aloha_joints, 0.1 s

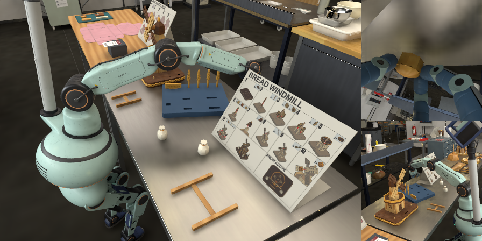R joints 39 56 47 -33 45 -25, 527 -584 33, 7 -65 -76, 99 11 -1, 20, tips 0 -41 146, 6 2 148, -6 2 148. Torso joints 230. Base. Camera -358 -877 690, 56 55 -61, 70 -71 0
[0.672, 0.971, 0.820, -0.576, 0.793, -0.430, 0.14, 0.000, -0.041, 0.146, 0.006, 0.002, 0.148, -0.006, 0.002, 0.148, 0.230, 0.000, 0.000, 0.000]

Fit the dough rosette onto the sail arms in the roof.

[0.655, 0.918, 0.876, -0.587, 0.801, -0.409, 0.04, 0.000, -0.040, 0.146, 0.002, 0.001, 0.145, -0.001, 0.001, 0.145, 0.230, 0.000, 0.000, 0.000]
